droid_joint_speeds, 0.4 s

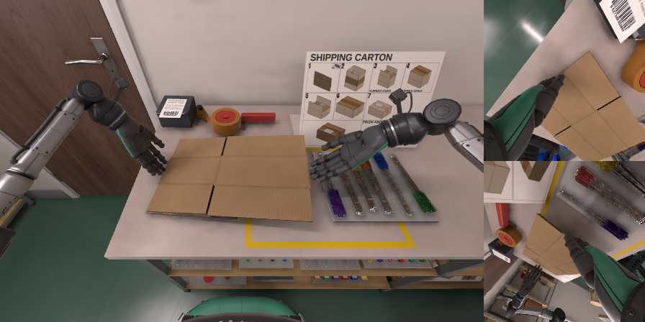R joints 22 59 -18 105 109 -73 115, 461 -176 997, 13 99 2, 0 2 -100, 29, tips 55 104 74, 27 143 97, 4 152 103, -17 145 98, -39 121 88. L joints 42 41 -27 81 83 -97 102, 510 195 925, -13 -94 -33, -4 -32 95, 31, tips 55 -104 74, 27 -144 97, 5 -155 100, -17 -145 97, -40 -121 88. Torso joints 284. Base. Head 0 45. Camera 116 0 1334, 65 0 -76, 0 -100 0

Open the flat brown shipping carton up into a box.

[-0.09, 0.00, 0.00, -0.09, -0.01, 0.01, -0.13, 0.88, 0.000, 0.000, 0.000, 0.000, 0.000, 0.000, 0.000, 0.000, 0.000, 0.000, 0.000, 0.000, 0.000, 0.000, 0.000, 0.00, 0.00, 0.00, 0.01, 0.00, 0.00, 0.00, 0.85, 0.000, 0.000, 0.000, 0.000, 0.000, 0.000, -0.001, 0.008, 0.004, 0.000, 0.000, 0.000, 0.000, 0.000, 0.000, 0.000, 0.000, 0.000, 0.000, 0.00, 0.00]
